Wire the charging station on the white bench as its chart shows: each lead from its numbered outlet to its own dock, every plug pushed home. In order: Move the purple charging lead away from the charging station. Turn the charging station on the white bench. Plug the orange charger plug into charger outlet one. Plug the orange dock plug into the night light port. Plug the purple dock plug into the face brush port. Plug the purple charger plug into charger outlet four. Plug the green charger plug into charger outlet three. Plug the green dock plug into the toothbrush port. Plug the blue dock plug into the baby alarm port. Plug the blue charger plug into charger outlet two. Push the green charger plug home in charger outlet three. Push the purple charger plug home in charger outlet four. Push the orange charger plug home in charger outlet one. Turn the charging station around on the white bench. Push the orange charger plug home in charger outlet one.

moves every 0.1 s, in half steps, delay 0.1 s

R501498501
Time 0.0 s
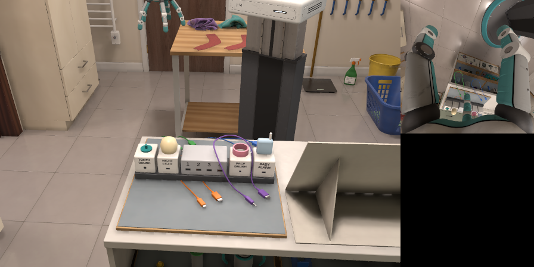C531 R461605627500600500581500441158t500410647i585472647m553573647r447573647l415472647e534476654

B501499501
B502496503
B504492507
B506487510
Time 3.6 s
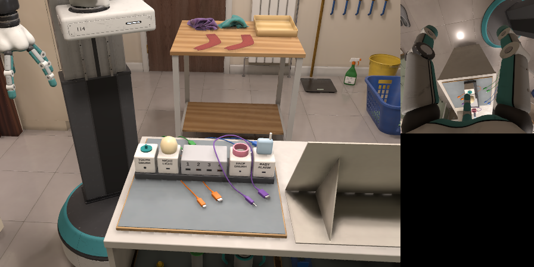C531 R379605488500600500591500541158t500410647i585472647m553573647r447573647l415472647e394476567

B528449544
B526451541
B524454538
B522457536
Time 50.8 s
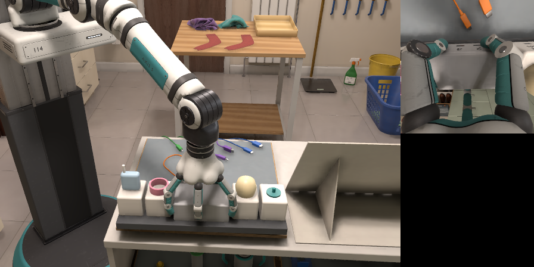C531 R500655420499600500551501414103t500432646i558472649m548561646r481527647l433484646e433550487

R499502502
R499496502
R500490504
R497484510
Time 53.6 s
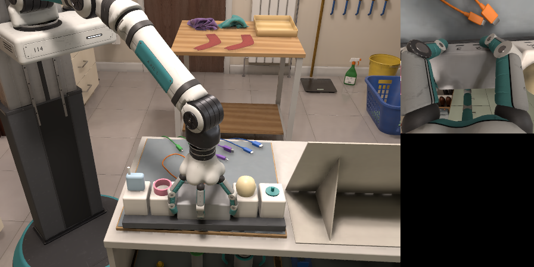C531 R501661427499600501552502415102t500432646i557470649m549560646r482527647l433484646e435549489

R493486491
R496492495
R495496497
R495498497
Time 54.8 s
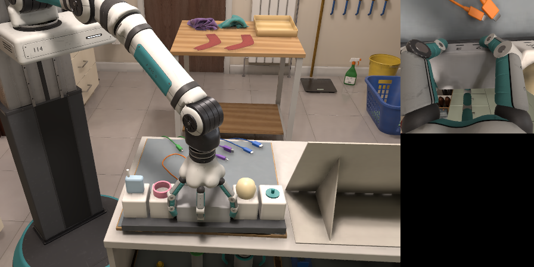C531 R501661425499600502553502415102t500432646i556469649m549560646r481526647l433483646e435552488

hold
hold
hold
hold
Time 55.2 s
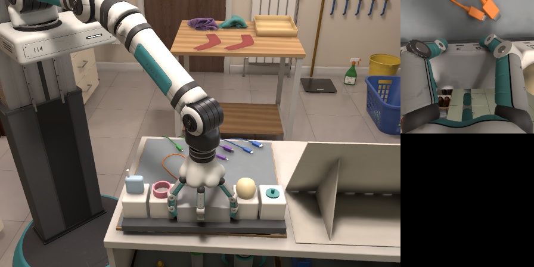C531 R501661425499600502553502415102t500432646i556470649m548560646r481527647l433483646e435551488

R496496502500502500500t500518500i479511498m480476501r516477487l529507498
Rt500500499i500500501m500500501r500499500l500500501
Rt500499500i501500500m500501500r500501500l500500501
Rl500499500
Rt500500501i500501500m501500500r500500499l501500500
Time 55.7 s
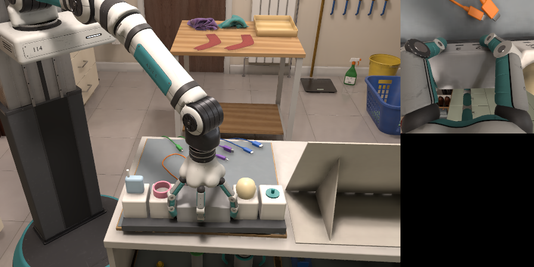C531 R501660425500600501553501415106t500429646i558468649m549561647r480528648l430483647e435552489

Ri501501500m501501500r500500499l501500500
Rt500497500i505501501m503504500r497504499l498498500
Rt500495500i515500499m504508500r493509499l495494500
Rt500491500i522504498m505511500r490514499l491492500
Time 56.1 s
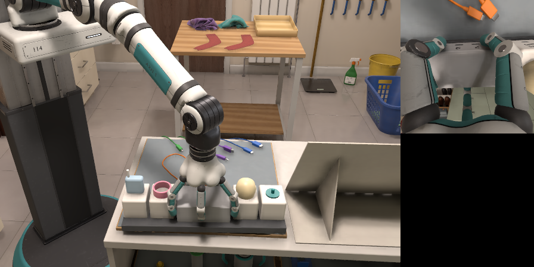C531 R501660425500600502553501415109t500428646i560468649m550563646r479529647l428483647e435552489

Rt500495500i517504498m502507500r490513499l490491499
Rt500499500i509504498m499502500r492512500l492491499
Ri502503499m497498500r493510500l496492499
Rt500502500i499502499m498497500r493509500l499492499
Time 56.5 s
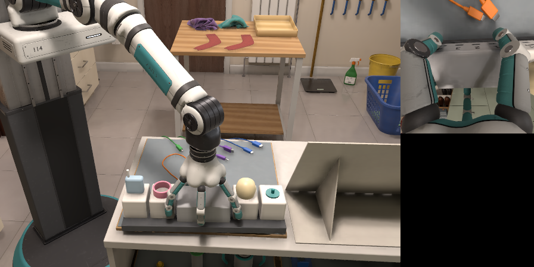C531 R501660425500600502553502415132t500421646i580472647m554573646r469543646l418477646e435553488

Rm498498500r493509500
Ri498501500m498498500r493509500l502494499
Ri498501500m498498500r493510500l502494500
Ri498501500r494508500l503494500
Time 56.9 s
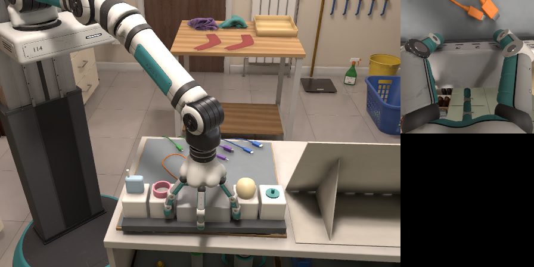C531 R501660425500600502553502416137t500423646i578474647m551570647r461554647l417474646e435553488

Ri497501500m499498500l503494500
Rm499498500l504495500
Ri497501500m498498500
R494500506m498498500l504495500
Rm498498500
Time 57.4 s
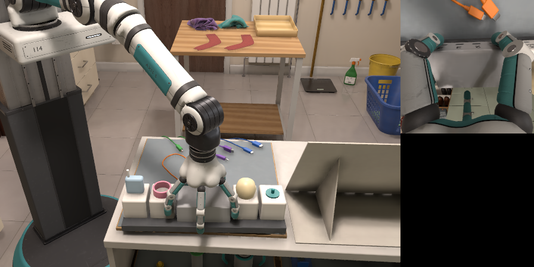C531 R501660425500600502554502416140t500423646i574476647m547566647r455562647l419474646e435553488

Rm499498500
R494502506500504500500m499498500l504495500
R492504505497508501500m499498500
R492492505496510502500
R493470508499510502500m498498500
R496448511499508502500t500502500m498499500r501498500l504498500
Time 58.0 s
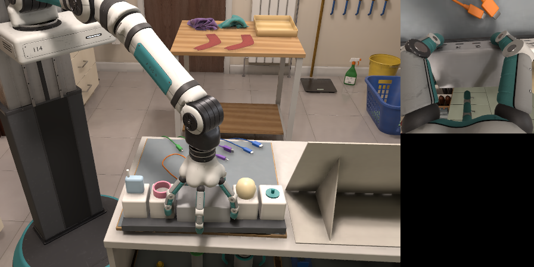C531 R501660425499600500552501415140t500423646i574475646m548565646r455562647l421476647e435551489

R497438517499508502500l506499500
R497446524499508502500t500503500m499499501r503497500l509500500
R498458531499508502500r503497500l511499500
R495474536499510502500t500505500r504494500l511503500
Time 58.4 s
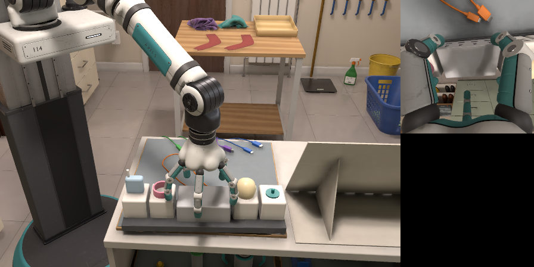C531 R501649428499600500549500413136t500425646i573476647m546564646r456560647l425477646e435540491

R487486541499516502500t500508500r502496500l505501500
R481492544498526503500t500508500r503495500l506502500
R476494548496534502500t500507500r503496500l505502500
R474498552496538502500t500505500r505494500l508502500
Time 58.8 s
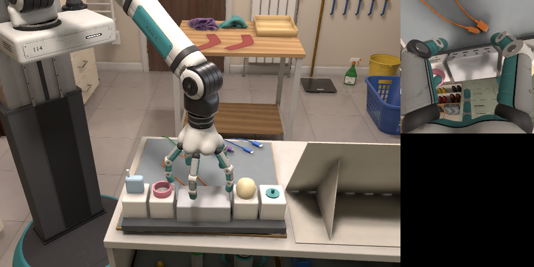C531 R499645436497600498538499407127t500433646i573476647m547565647r460555647l434479646e435530495

R473502554496540502500t500504500r506493500l510503500
R473504554493540503500t500504500r506492500l511503500
R474504552493540503500t500504500r507491500l511504500
R475504550495538501500t500504500r507490500l511504500
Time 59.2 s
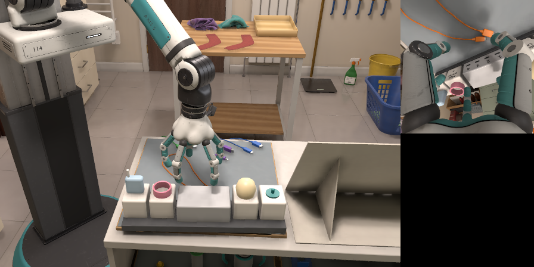C531 R494646447495600495509496400117t500438646i573476647m547565647r466548647l445482646e434520500

R473506549495536501500t500504500r506491500l505502500
R475512546495532501500t500504500r506491500l505501500
R481520540495526501500t500504500r503496500l505501500
R488530532497516501500t500505500r504495500l508502500
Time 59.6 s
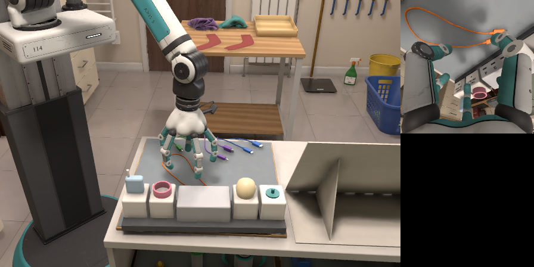C531 R489648458492599493482491402105t500443646i573476647m547565647r473537647l453485646e434514505

R493538524500508500500t500508500r503496500l510503500
R499540518t500510500r505493500l511504500
R501538517t500511500r503496500l510504500
R501528514t500511500r503496500l505502500
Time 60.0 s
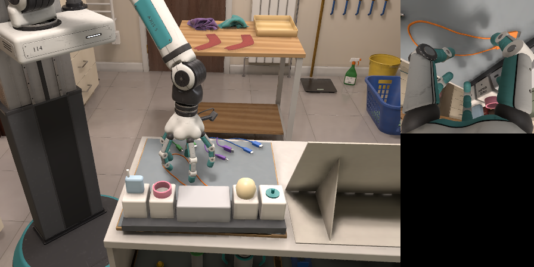C531 R487656463491599492474490404095t500452646i573476647m547565647r477532647l463488647e437517506

R497518510t500511500r503495500l505502500
R495508504t500511500r503496500
Rt500502500i494502501m497496501r503496499l505501499
Rt500511495i475508500m485479501r512484491l519506491
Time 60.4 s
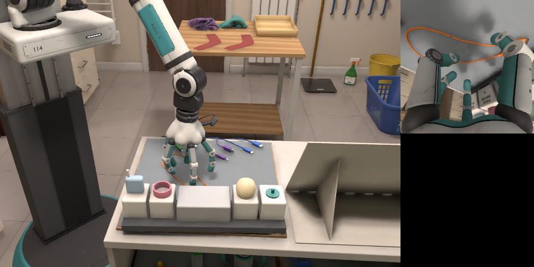C531 R488661466491599492474490404082t500465646i573476647m547565647r481526647l470490647e439520506

Rt500501500i498501500m499498500r501499500l501500500
Rt500502501i501500499m501500498
Ri505499499m503504498l491497504
R498500499t500500501i496502499m498497499
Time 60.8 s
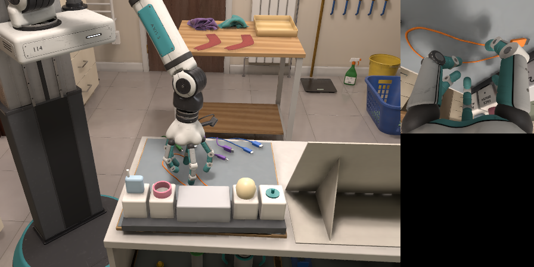C531 R488661466491599492474490404068t500470645i564479647m541557648r485521645l476492645e439520506

R498502499i491503500m495493500
Ri490503500m494491500
Ri489503500m493491500
Ri489504500m493490500
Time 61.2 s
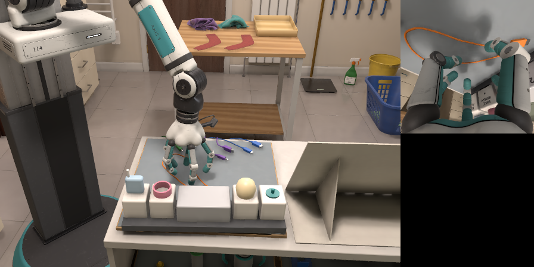C531 R488662466491599492474490404067t500470646i558481647m538552647r482524647l472491646e439521506

Ri489504500m493490500
Ri489504500m493490500
R498498499i489503500m493490500
Ri488503500m493491500
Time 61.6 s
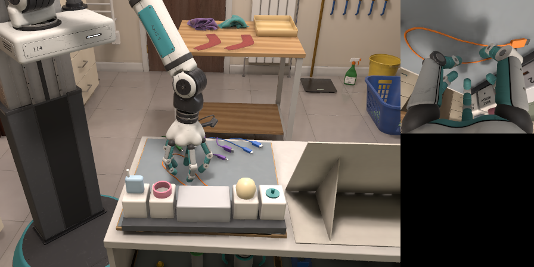C531 R488662466491599492474490404058t500470646i546485647m530541647r482524647l472491646e439521506

Ri488504500m493490500
Ri489504500m493490500
Rt500496500i496501500m496495500r498503500l496499500
R496498500501496498500i501500500m499499500r497504500l495498500
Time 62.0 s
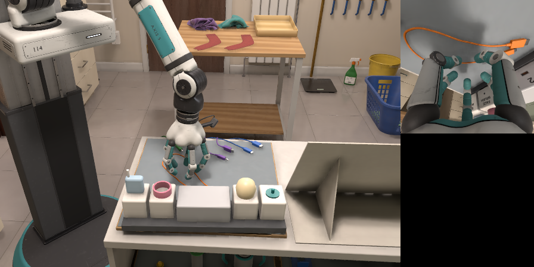C531 R488662465491599492474490404049t500470646i533489647m522530647r482524647l472491646e439521506

R496498500502492497500t500496500m500501500
R487500490
R476504481t500501500i498500500m499499500r501499500l501500500
R480508483t500505500i495502500m497496500r503496500l504502500
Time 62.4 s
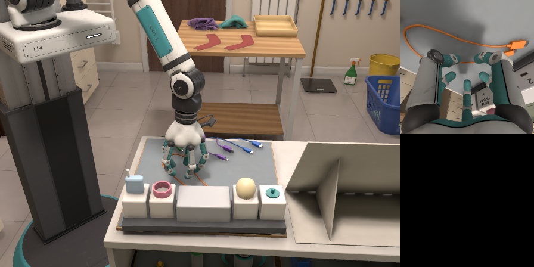C531 R487662465493599493477491403053t500465647i533489647m520528647r480528647l468489646e438520505

R490510494
R496510500t500505500i495502500m497496500r503496500l504502500
R497510501500498500500t500502499i496501499m498497499r502497499l503501499
R498508499t500509496i487504494m492489494r508489494l512504495
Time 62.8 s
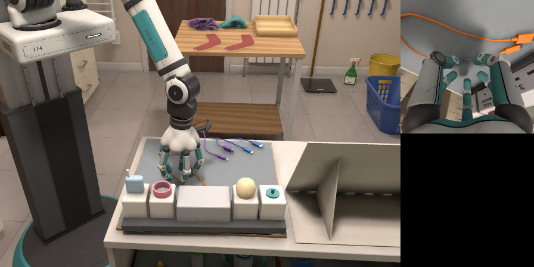C531 R485664462492599493477491403044t500470646i529491647m518525647r482524647l471491646e437522503

R498504499t500501500i499500500m499499500r500499500l501500500
R498502499t500504499i494502498m496495498r504495498l505501498
R497500501t500507497i489503495m494491495r506491495l510503495
Rt500498502i504498502m502503502r498503502l497499502
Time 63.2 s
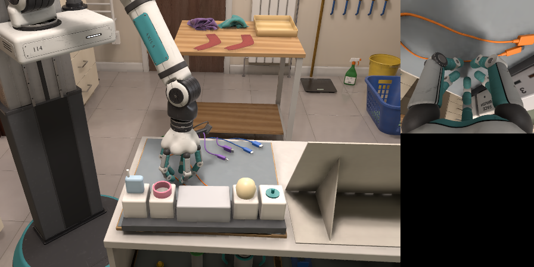C531 R485666462492599493478491403033t500474645i523493645m514520645r486519645l476492645e438523503

Rt500495502r496506503
Rt500493503m506508504
R495500501t500493501i509498502m505507502r495507502l492498502
R489500503500502500500t500492500i509497500m506507500r494508500l491497500
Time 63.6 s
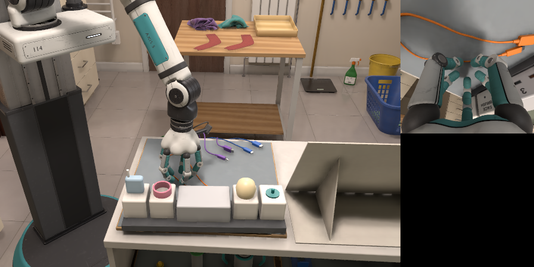C531 R485666462492599493478491403037t500473646i525492646m515521646r485521646l475492646e438523503

R484502504t500490500i511497500m507509500r493509500l489497500
R481504505t500491500i509497500m506508500r494508500l491497500
R481504505
R484502504
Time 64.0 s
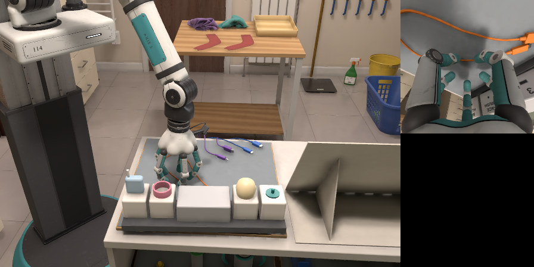C531 R482667463492599493477491403058t500462646i535489647m522530646r478530646l465489646e437522503

R489500503
hold
hold
R499504502
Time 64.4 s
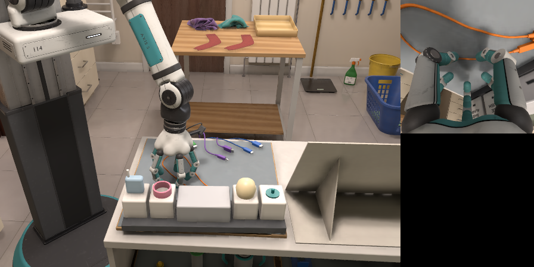C531 R480668464492599493477491403064t500460647i538488647m524532647r476532647l462488647e437522503

R499510502502498501500
R497510501
R497506501
R497502501
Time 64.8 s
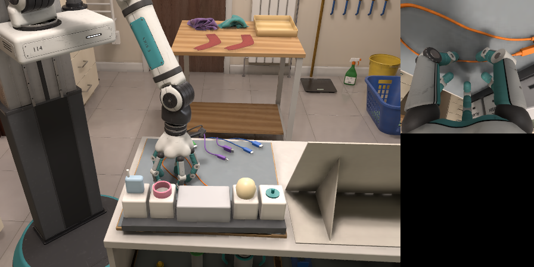C531 R480670464492599494478492403064t500460647i538488647m524532647r476532647l462488647e438523502

hold
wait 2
R497498501498500499500
R492498502
R484500504
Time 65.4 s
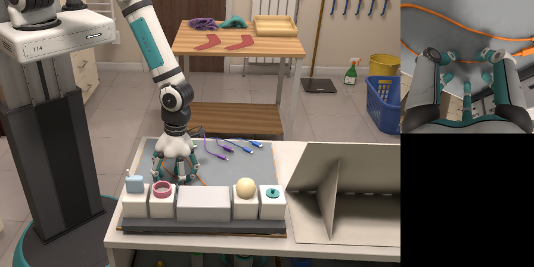C531 R480670464492599493478491403064t500460647i538488647m524532647r476532647l462488647e438523502

R475500506
R467500508
R462498510
R459498510
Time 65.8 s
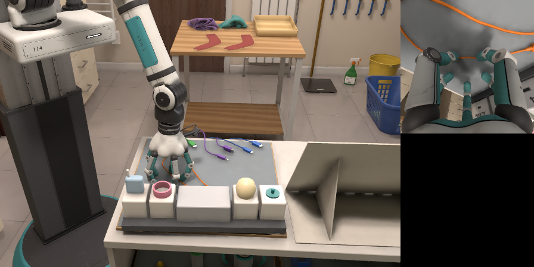C531 R475670465493599493478491403064t500460647i539488647m524533647r476532647l462488647e436521502

R462498510
R461498511
R462498510
R467498508
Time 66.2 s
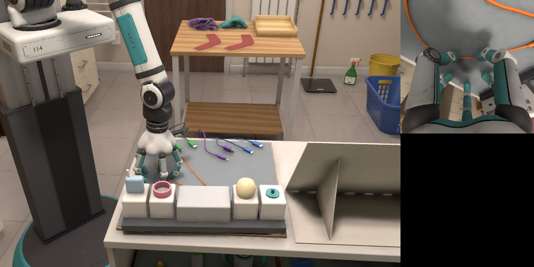C531 R467670468493599493478491403064t500460647i539488647m524533647r476532647l462488647e434518502

R475498506
R481500505i498500499
R487500502
Rt500501500
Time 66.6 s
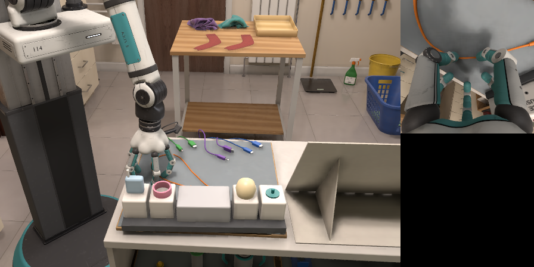C531 R463670469493599493478491403064t500460647i539488647m524533647r476532647l462488647e432516501

Ri499500500
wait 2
R493500503i501500500
R487500506
R478500510
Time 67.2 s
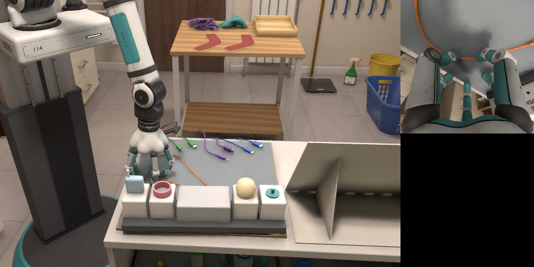C531 R462670469493599493478491403063t500461646i538488646m524533647r476532647l462488647e432516501

R468500514i499499500
R467500516t500498500
R467498516t500498501i496499500
R477498512i495499500
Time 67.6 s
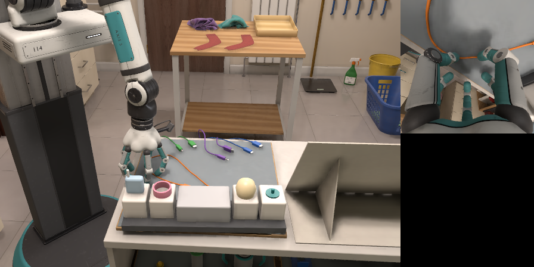C531 R457670472493599493478491403063t500461646i541488647m524533647r476532647l462488647e431514501

R488500505
R495500501i499500500
Rt500498500
hold
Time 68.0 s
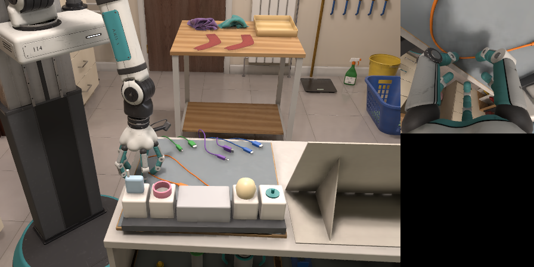C531 R455670473493599493478491403064t500461647i538487647m524533647r476532647l462488647e430513501

R497494501i500501500
R498488499
R502480497499494502500
R506472494499482502500t500501500
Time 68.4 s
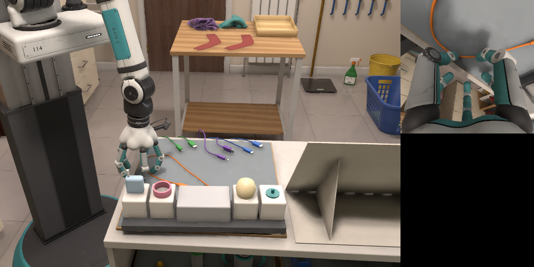C531 R455668473492599493478491403065t500459647i538488647m524533647r476532647l462488647e430512502

R513472494496468502500m499499500
R517478494495452504500
R520484493496440507500t500502500i498500500m499498500r501498500l502501500
R521492492495432509500t500501500i499500500m500499500r501499500l501500500
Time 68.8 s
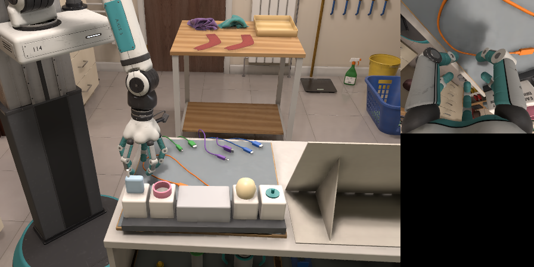C531 R458663471492599488507489401063t500460647i538488647m523532647r476532647l462488647e429509504

R521496492494428510500t500502499i497501499m498498499r502498499l503501499
R522496494494428510500t500501500i499500500m499500500r501500500l501500500
R522494494494430510500
R523494493493430512500
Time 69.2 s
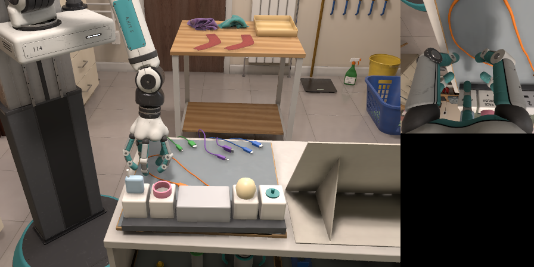C531 R463662469493598480558488419060t500462646i536488646m522531646r478531646l464488646e431509507

R521496492493430512500t500501500i498501500m499498500r501498500l502501500
R523496493493430512500i499500500m500499500r500499500l501500500
R523496493492430514500
R524496491491430515500
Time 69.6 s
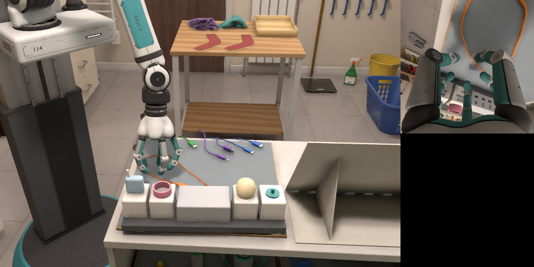C531 R469662467497596472592492461058t500462647i535489646m522530646r478530646l465489646e433510509

R524496491491428518500
R524496491491428518500
R522496490490430517500t500501500i498501500m499499500r501499500l501501500
R522494490489430519500t500505499i494502498m496494498r504495498l506502498
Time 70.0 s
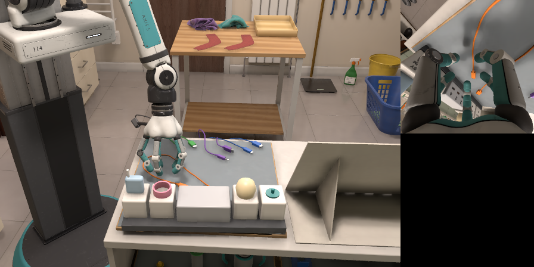C531 R475661465501594465599504515058t500463647i535488646m522530646r478530646l465488646e435511511

R524494491489430519500t500501500i499501500m499499500r501499500l501501500
R524494491489432519500i501500500l499500500
R524494491488432521500t500499500r499501501l498499501
R524494491488432521500
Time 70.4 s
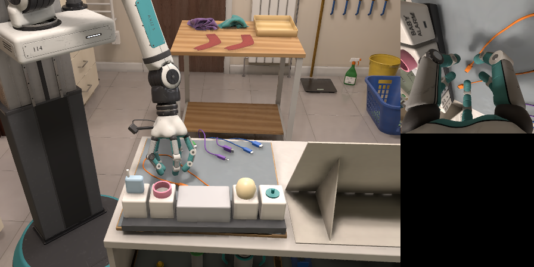C531 R481660463507591459576521561054t500464646i533489646m520528646r480528646l467489646e437512511

R524496491487432522500t500501500i499500500m499499500r501499500l501500500
R524496491485432521500t500505499i493502498m496494498r504494498l507502498
R526496492485434521500t500499500i500500501m500499500r500499500l501500500
R525496489485434521500t500504499i494502498m496495498r504495498l506502498
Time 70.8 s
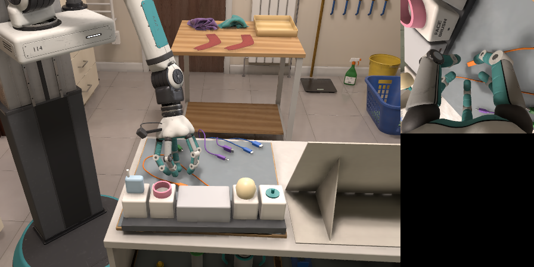C531 R487660461514588456532539587049t500467646i531490645m519526646r481526646l469490646e438513512

R525496489482434522500t500499501i502499501m501502501r499502501l498500501
R523494488482436522500m501502501r499502501
R522494490482436522500i501500501m501501501r499501501l498500501
R522496490480436523500i501500501m501501501r499501501l499499501
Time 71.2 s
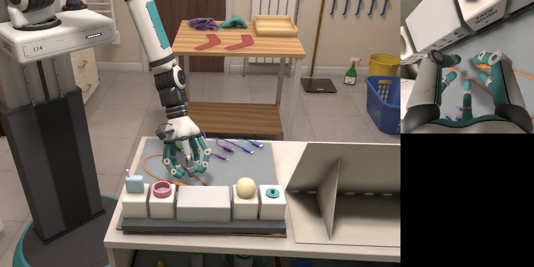C531 R493659458522586453480551584050t500466647i531490646m519526646r481527646l469490646e438515511

R522496490480438523500t500501500
R524494491480438523500
R524494491477436523500i499500500r500499500l501500500
R524496491477436523500i499500500
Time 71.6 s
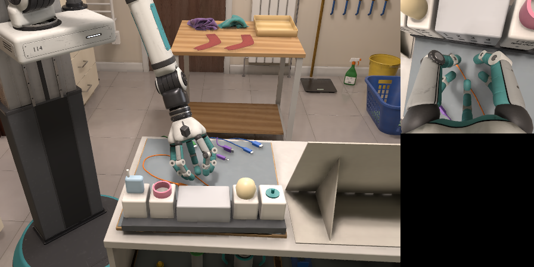C531 R499659456529583452436554555050t500467647i532490647m520527647r480527647l468489647e439516510

R525496489477438523500t500501500m499499500r501499500l501501500
R523496488474438524500
R524494491474436524500t500502499i497501499m498498499r502498499l502501499
R524494491472438523500t500501500i499500500m500499500r501499500l501500500
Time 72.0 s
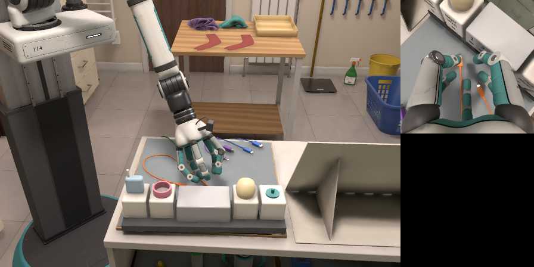C531 R505658454536580453411545507048t500468647i531490647m519526647r481526647l469490647e439518509

R522496490473442521500m500499500l501500500
R521500489474446520500
R517506491478454517500
R512514495483466513500
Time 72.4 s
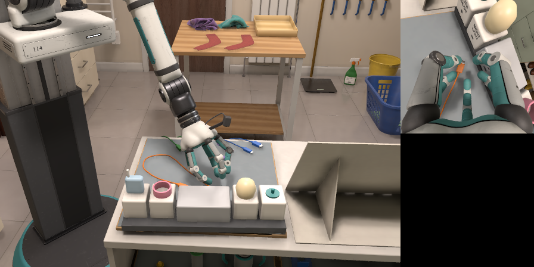C531 R510658452543578454412527461046t500469647i530490647m519525647r482525647l470490647e440521508

R507514497489480507500
R500514500496492502500i500501500
R497510501
hold
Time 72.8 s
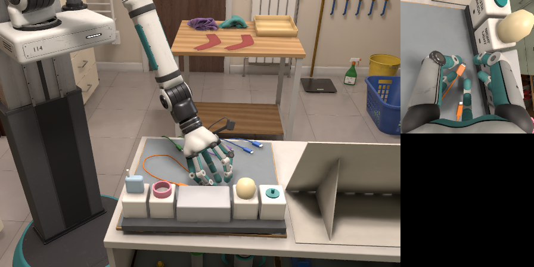C531 R512662451545577455416519448046t500469647i530490647m519525647r482525647l470490647e441524506

hold
hold
R498502503i499500500m499499500r501499500l501500500
R500506507499502497500t500504499i494502498m496495498r504495498l506502498
R503510502t500501500i499500500m499499500r501499500l501501500
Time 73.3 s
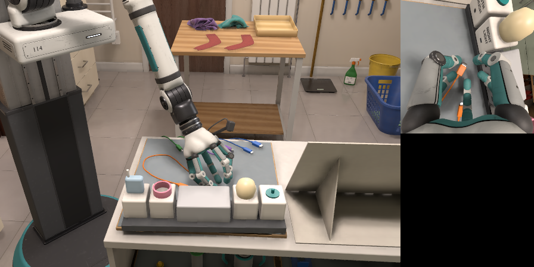C531 R512663452545577455416519449045t500469647i530491647m518525647r482525647l471490647e441525506

R506514494t500502499i497501499m498498499r502497499l503501499
R505516491t500505498i493502497m495494497r504494497l507502497
R503516495t500502501i499500501m499499501r500499501l501500501
R497512501t500502501i498500501m499498501r501499501l502501501
